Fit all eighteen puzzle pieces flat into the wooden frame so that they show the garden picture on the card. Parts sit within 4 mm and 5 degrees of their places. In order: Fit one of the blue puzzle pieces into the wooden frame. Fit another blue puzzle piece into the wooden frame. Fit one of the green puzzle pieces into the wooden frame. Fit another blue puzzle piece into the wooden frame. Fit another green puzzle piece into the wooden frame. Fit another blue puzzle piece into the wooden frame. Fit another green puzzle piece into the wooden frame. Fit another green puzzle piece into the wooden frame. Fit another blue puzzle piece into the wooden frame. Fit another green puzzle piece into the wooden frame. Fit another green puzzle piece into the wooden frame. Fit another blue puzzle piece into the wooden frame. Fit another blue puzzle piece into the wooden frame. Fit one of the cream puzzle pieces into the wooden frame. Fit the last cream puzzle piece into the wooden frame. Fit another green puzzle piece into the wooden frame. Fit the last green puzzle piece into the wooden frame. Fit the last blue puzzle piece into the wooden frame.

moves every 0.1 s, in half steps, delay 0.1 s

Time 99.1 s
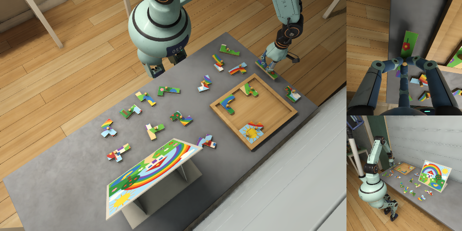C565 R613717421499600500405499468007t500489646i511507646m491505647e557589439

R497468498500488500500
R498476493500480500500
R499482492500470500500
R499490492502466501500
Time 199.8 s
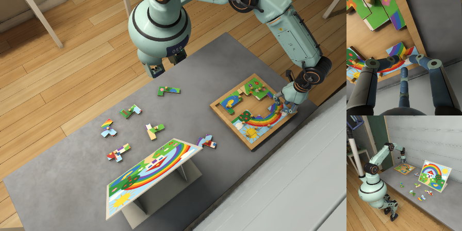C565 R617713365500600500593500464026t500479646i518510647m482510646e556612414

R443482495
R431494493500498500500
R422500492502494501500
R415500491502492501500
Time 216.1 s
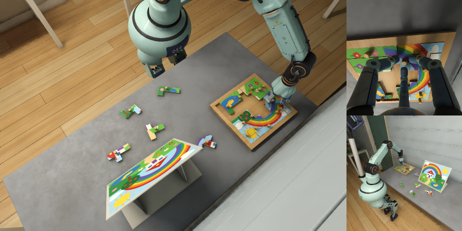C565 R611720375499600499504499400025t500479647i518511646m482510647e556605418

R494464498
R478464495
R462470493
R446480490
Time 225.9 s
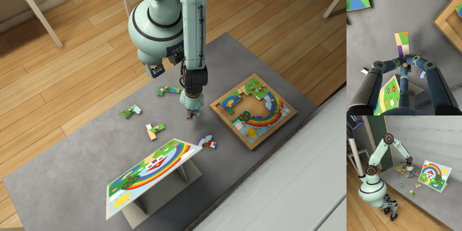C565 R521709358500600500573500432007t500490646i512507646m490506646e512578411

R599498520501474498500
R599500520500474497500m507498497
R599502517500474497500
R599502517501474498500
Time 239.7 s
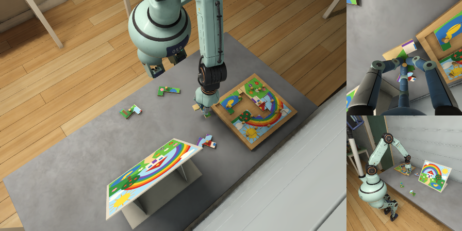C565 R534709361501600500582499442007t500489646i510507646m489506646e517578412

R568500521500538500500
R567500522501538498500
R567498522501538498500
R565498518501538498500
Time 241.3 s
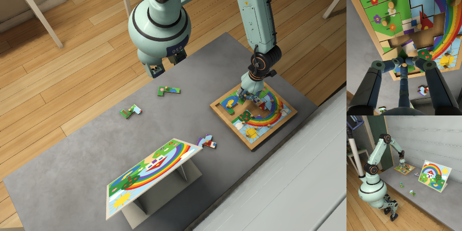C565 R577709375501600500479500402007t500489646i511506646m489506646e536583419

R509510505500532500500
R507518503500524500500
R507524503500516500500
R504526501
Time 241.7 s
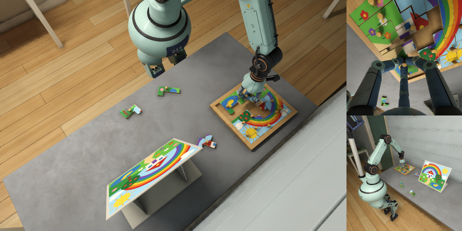C565 R579713376501600500461500408007t500489646i511506646m489505646e538586418

R502528501498502499500
R500524500
R499520502500500500500t500505498i494497497m506497497
R498510499
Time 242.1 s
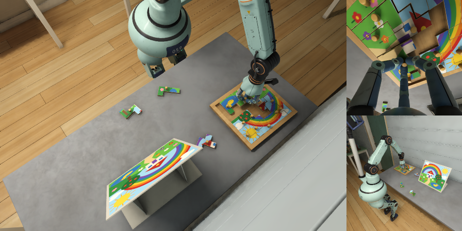C565 R579719376501600500460500408007t500489646i511506646m489505646e540589416

hold
R500500500
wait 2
R500502500500498500500
R498502499501496498500
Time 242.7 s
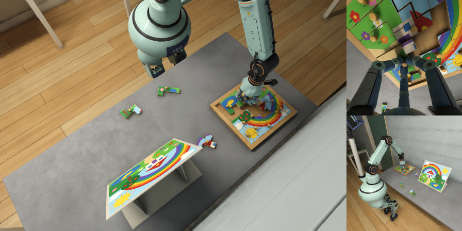C565 R579719376501600500460500408007t500489646i511506646m489505646e540589416

R498506499
R500510500
R502512501
R502510501
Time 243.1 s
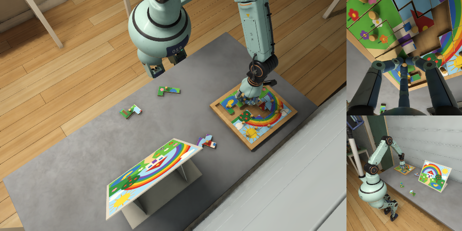C565 R579721376502600500462501408007t500489646i511506646m489505646e541590415

R500504500
hold
hold
hold
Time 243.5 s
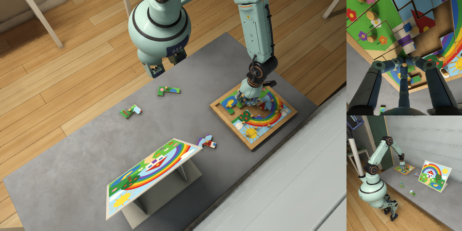C565 R579721376502600500462501408007t500489646i511506646m489506646e541591415

hold
R499502502
R498504503
R498504503
R500504503
hold
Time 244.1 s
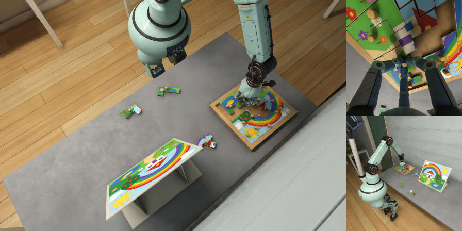C565 R578722376502600500462501408007t500489646i511506646m489506646e541591415

R500500500
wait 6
Rt500503499i496498498m504498499
Rt500501500i499500500m501500500
Rt500498500i502501500m499501500
Rt500496500i503502500m497502500
Rt500491500i507504500m493504500
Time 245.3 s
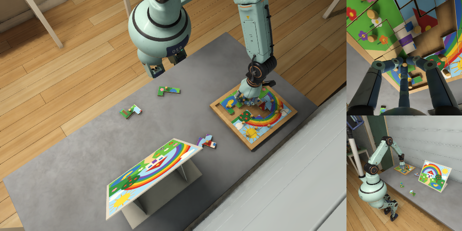C565 R578722376502600500462501408012t500487646i513507646m488507647e541591415

hold
Ri504502500
hold
hold
hold
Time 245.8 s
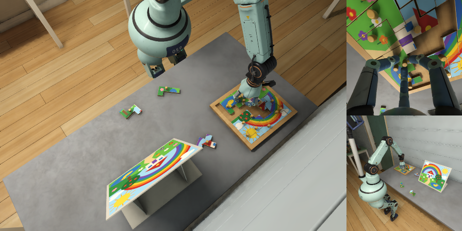C565 R578722376502600500462501408025t500479647i518510646m482510647e541591415

R500494500
R498486499
R498470499
R496458502500502500500
R478454505500508500500
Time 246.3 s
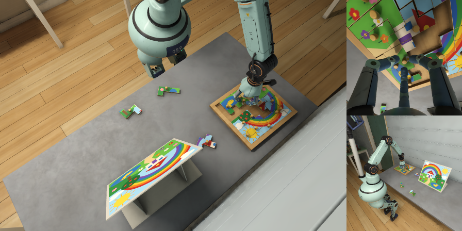C565 R578718376502600500462501408026t500479647i518510646m482510647e539587417

R453458511500514500500
R429474518502522501500
R412492524502530501500
R403500522502534501500
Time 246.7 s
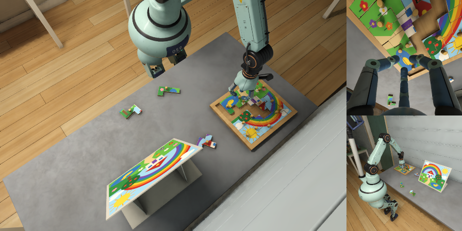C565 R566711379502600500450501414026t500479647i518510646m482510647e530578421

R402502517502534501500
R402502517502534501500
R403500519500534503500
R404498521500534503500
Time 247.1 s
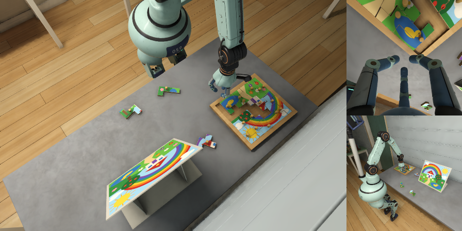C565 R544711383502600500429502430026t500479647i518510646m482510647e521572422

R406500522502534501500
R404500521500532503500
R400500520500534503500
R400500520500534503500
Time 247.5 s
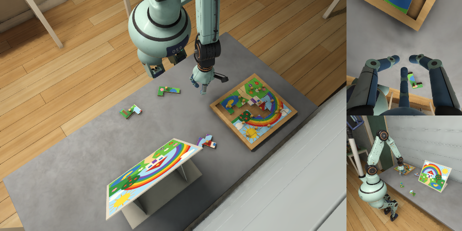C565 R523710388501600500413501450026t500479647i518510646m482510647e512569423

R404502521500534503500
R404502521500534503500
R407502520499534502500
R414504518499534502500
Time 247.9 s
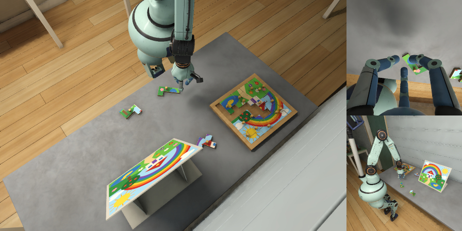C565 R502711392501600500403501475026t500479647i518510646m482510647e502567423

R425512514500532503500
R451526510502524501500
R476536504502516501500
R492530501
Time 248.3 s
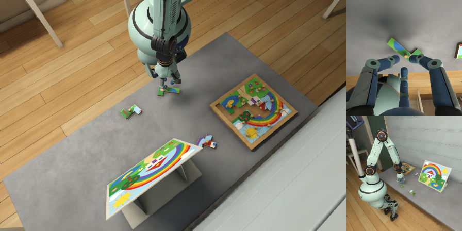C565 R488714395501600500400501496026t500479647i518510646m482510647e497569418

R498518499
R500508500499500502500
R500504500
hold
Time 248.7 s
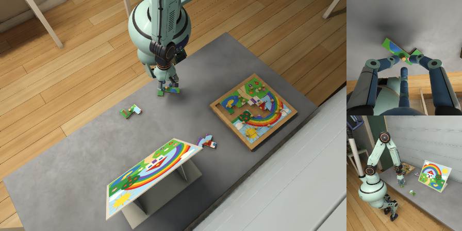C565 R488718395500600500400500498026t500479647i518510646m482510647e497571415

hold
R502508501
R502516504
R500522503
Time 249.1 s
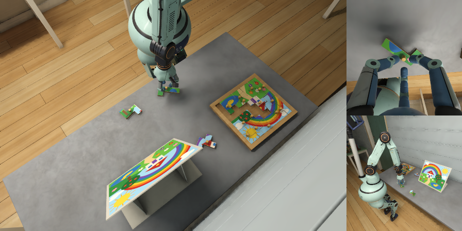C565 R488719395500600500400500498026t500479647i518510646m482510647e497573414

R500522500
R500518500
R499512502
R497506500
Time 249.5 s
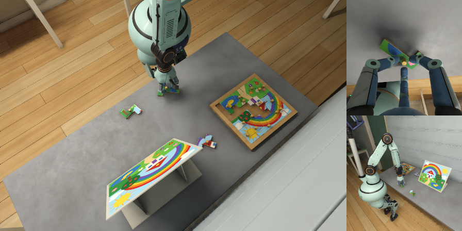C565 R488724395500600500400500498026t500479647i518510646m482510647e497576410

R498502499
hold
hold
Rt500505500i497498501m505498500
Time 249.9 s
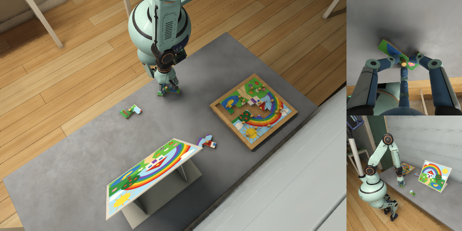C565 R488724395500600500400500498026t500479647i518510646m482510647e496576409

hold
Rt500505500i496498500m505497500
Rt500505500i495497500m505497500
Rt500505500i495497500m505497500
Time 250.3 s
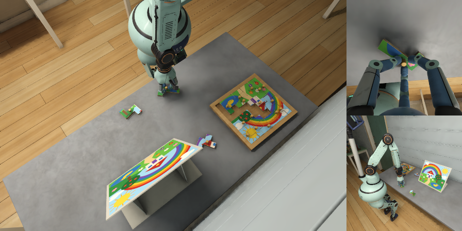C565 R488724395500600500400500498014t500486647i514508647m487508647e496576409

Rt500505500i495497500m505497500
Rt500505500i495497500m505497500
Rt500502499i496498498m504498498
Rt500505497i492496495m508495495
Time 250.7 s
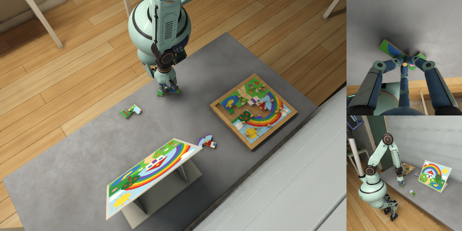C565 R488724395500600500400500498008t500489648i512507648m490506648e496576410

Rt500506496m508495494
hold
Rt500505497i493496496
Rm507496496
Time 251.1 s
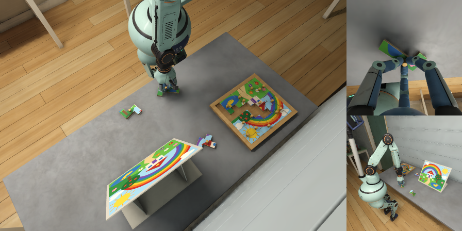C565 R488724395500600500400500498007t500489646i511506647m490506647e496576409

hold
hold
R502486501
R502472501
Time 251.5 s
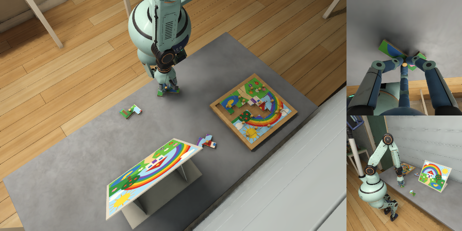C565 R488723395500600500400500498007t500489646i511506647m490506647e497575411

R502462501
R500458500
R500460500502494501500
R503468500502488501500
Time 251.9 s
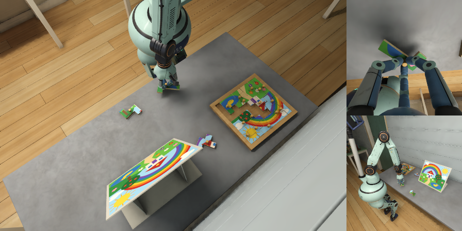C565 R488714395500600500400500496007t500489646i511506647m490506647e497568419

R505476497500480500500
R508482496501470498500
R512490494501464498500
R516496492500464500500
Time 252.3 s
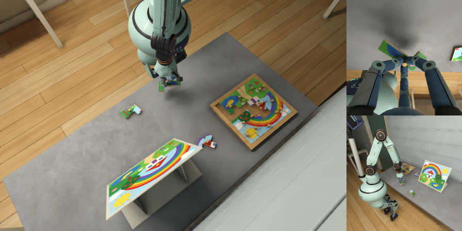C565 R490710395500600500403500475007t500489646i511506647m490506647e498566424

R523498487500464500500
R528498484500464500500
R532500482500462500500
R536502480500464500500
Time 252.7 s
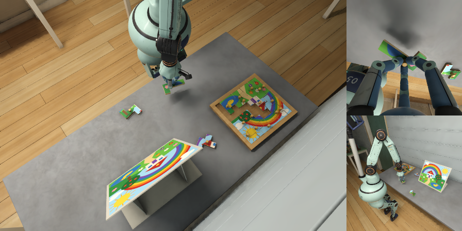C565 R496710392499600500414500449007t500489646i511506647m490506647e501566423

R543500478500464500500
R546498478501464498500
R550500476501464498500
R554502474498462499500
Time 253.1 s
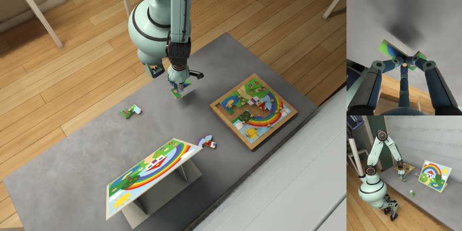C565 R506710387499600501431500428007t500489646i511506647m490506647e505568422

R558500472498462499500
R559496471500464500500
R561498469500464500500
R561500469500464497500
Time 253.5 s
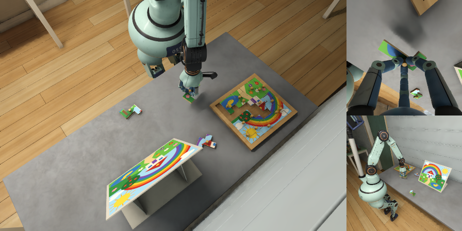C565 R519710380499600500454500411007t500489646i511506647m490506647e511570420

R561500469500464497500
R561498469500464500500
R561498469500462500500
R558500472501462498500
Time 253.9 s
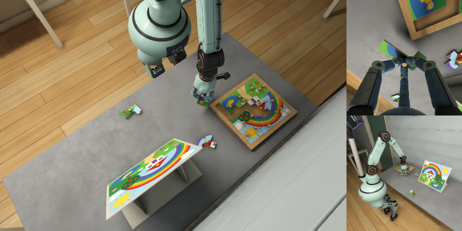C565 R532710373499600500481500402007t500489646i511506647m490506647e517574418

R555500472500464497500
R555500473498464499500
R551500474500462500500
R547500476500462500500
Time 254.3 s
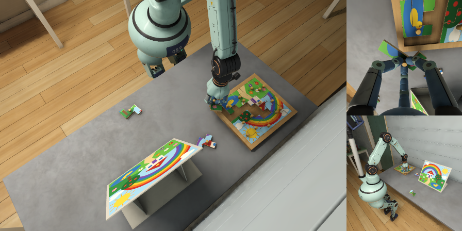C565 R544710368499600500509500400007t500489646i511506647m490506647e522578415

R543500475498464499500
R540498478498464499500
R535498482500464500500
R530498485500464500500
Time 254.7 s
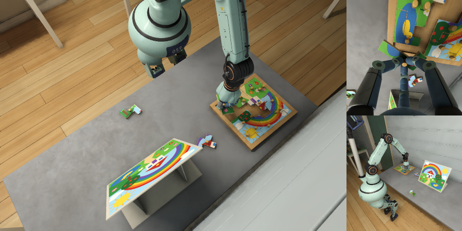C565 R553709363499600500537500407007t500489646i511506647m490506647e526581414

R522500489501464498500
R515502491501464498500
R511508493498464499500
R508512496498468499500
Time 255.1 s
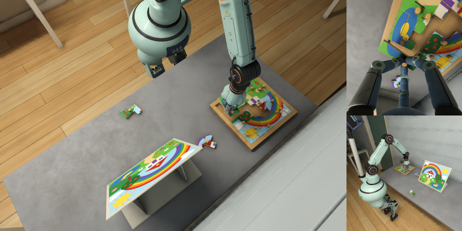C565 R557710361500600500561500421007t500489646i511506647m490506647e527584412

R507518498500476500500
R504522498500484500500
R501524498500492500500
R500526500
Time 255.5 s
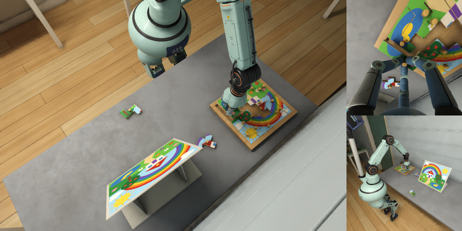C565 R558715360500600500571500429007t500489646i511506647m490506647e529587410

R500524500
R500520500
R500512500
hold
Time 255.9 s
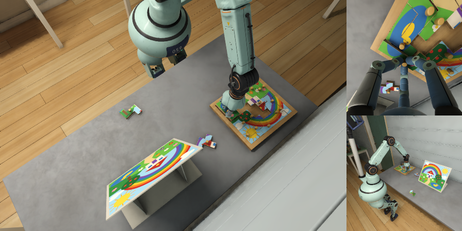C565 R558719360500600500571500429007t500489646i511506647m490506647e530589408

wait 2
R498502499500502500500
R497504498
R498504499500502500500
R500504500
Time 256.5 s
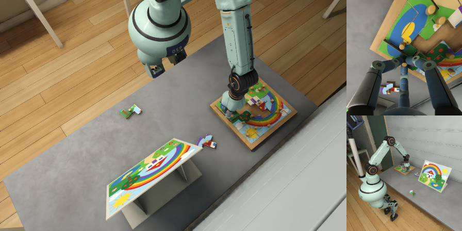C565 R557719360500600500570500429007t500489646i511506647m490506647e530590408

R500504500
hold
R500502500
R500504500
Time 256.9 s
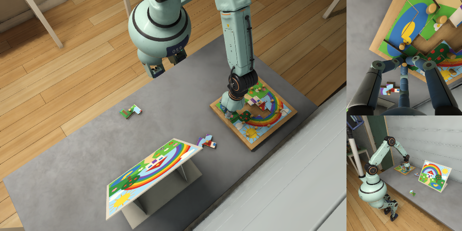C565 R557720360500600500570500428007t500489646i511506647m490506647e530590408

R500508500
R500508500
R500506500
hold
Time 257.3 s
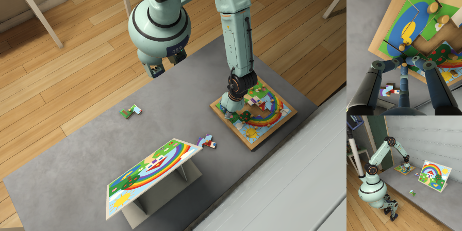C565 R557722360500600500570500428007t500489646i511506647m490506647e531591407

hold
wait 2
R501500498
R500502497
R498504499
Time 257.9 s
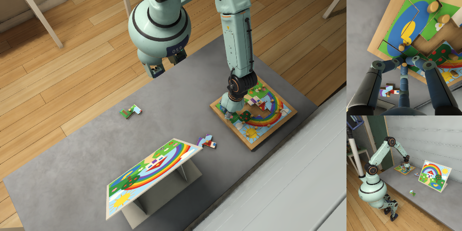C565 R557722360500600500570500428007t500489646i511506647m490506647e531591407

R500504500
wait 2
Rt500504498i495496497m505497497
Rt500501499i498499499m502499499
Rt500499500i501501500m499501500
Rt500497500i503502500m497502500
Rt500495500i504503500m496503500
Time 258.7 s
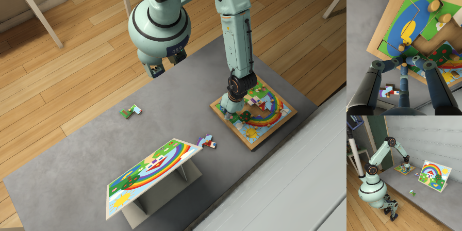C565 R557722360500600500570500428010t500487646i512507647m489506647e531592407

Rt500492500i507504500m493504500
Ri505503500
hold
hold
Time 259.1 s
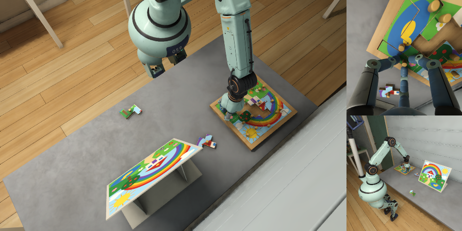C565 R557722360500600500570500428025t500480646i518510647m483510647e531592407

hold
hold
R500494500
R500486500
R500474500
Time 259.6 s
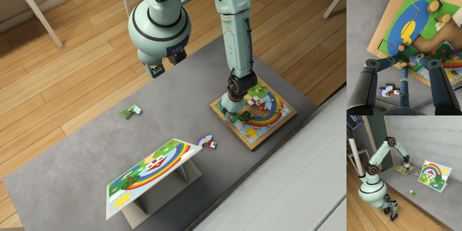C565 R557721360500600500570500428026t500479646i519511647m482511647e530591407

R496462499
R484454500
R468454502500498500500
R441472504500496500500
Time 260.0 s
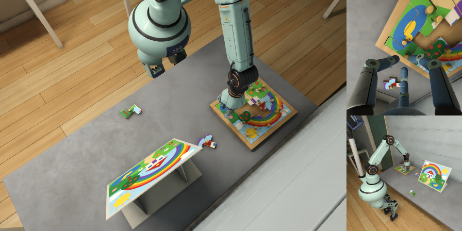C565 R554712360500600500570500429026t500479646i519511647m482511647e526584411

R418492503500496500500
R405500503500494500500
R400500507502494501500
R397500510502494501500
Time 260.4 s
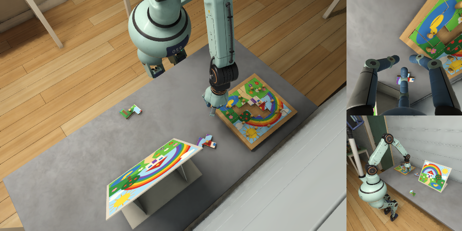C565 R534711361501600500573500432026t500479646i519511647m482511647e517579412

R398500508499494502500
R400502507499494502500
R398502506502494501500
R398500506502494501500
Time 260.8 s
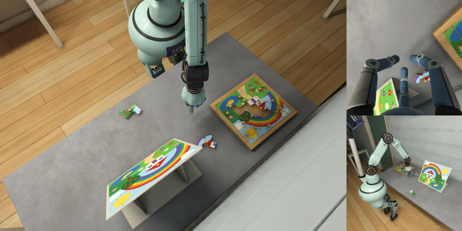C565 R511711363501600500576499435026t500479646i519511647m482511647e507576411

R398498506499494502500
R398500506499494502500
R397500504500494503500
R397500504502494501500
